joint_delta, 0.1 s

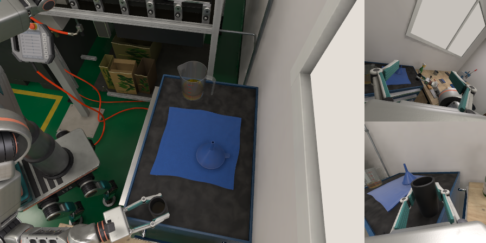R joints -33 13 60 125 -108 45 -55, 373 -654 65, 98 -18 -11, -18 -98 0, 58. L joints 83 15 -26 127 -125 82 22, 353 -50 531, 20 -98 -7, -95 -21 25, 144. Torso joints 336. Camera 335 -862 949, 28 43 -86, 83 -56 -1

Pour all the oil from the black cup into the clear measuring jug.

R500501501501499500502490
